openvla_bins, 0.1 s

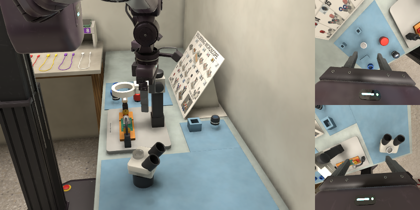R -27 -21 889, 1 87 50, -16 49 -86, 110. L -67 -193 1366, 0 87 49, -60 40 -69, 60. Base. Camera 655, -1 -87 -49

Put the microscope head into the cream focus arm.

125 143 120 128 132 130 254 128 128 128 128 128 128 139 128 128 128
